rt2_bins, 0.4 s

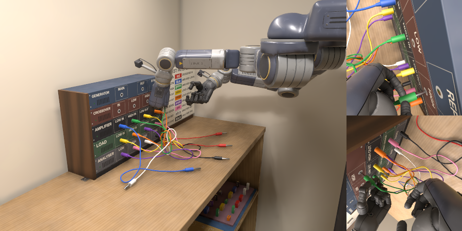R 540 -18 1073, 3 97 25, 18 24 -95, 12, tips 17 28 107, 17 66 108, 7 44 74, -10 41 66, -21 39 59. L 641 71 1029, 57 -66 -48, 9 -54 84, 1, tips 18 -34 106, 18 -57 109, 7 -45 63, -10 -43 56, -22 -42 51. Base. Camera -133 907 1311, 61 -74 -28, -78 -63 -1

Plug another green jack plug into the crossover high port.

0 128 128 128 128 128 128 222 128 128 128 128 128 128 128 128 128 128 128 128 128 128 128 131 128 128 128 123 136 255 128 127 128 128 128 129 128 128 128 128 128 128 128 128 128 128 128 128
